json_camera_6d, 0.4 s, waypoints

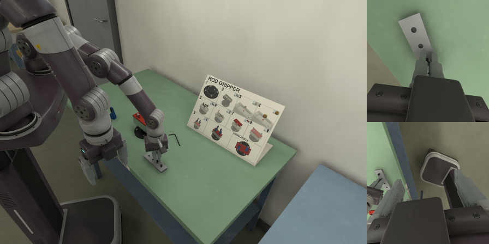R -216 135 654, -4 78 62, -69 43 -58, 94. L -119 163 1026, -3 79 62, 97 -12 21, 8. Base. Camera 1602, 3 -79 -62
{"right": {"position": [-0.216, 0.135, 0.654], "rotation": [0.723, 0.448, -0.527, -0.690, 0.429, -0.583], "gripper": 0.094}, "left": {"position": [-0.119, 0.163, 1.026], "rotation": [-0.238, -0.604, 0.760, 0.971, -0.122, 0.208], "gripper": 0.008}, "base": [0.000, 0.000, 0.000]}

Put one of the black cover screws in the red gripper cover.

{"right": {"position": [-0.216, 0.134, 0.655], "rotation": [0.723, 0.446, -0.528, -0.690, 0.428, -0.584], "gripper": 0.094}, "left": {"position": [-0.117, 0.106, 1.019], "rotation": [-0.074, -0.619, 0.782, 0.996, -0.015, 0.082], "gripper": 0.000}, "base": [0.000, 0.000, 0.001]}
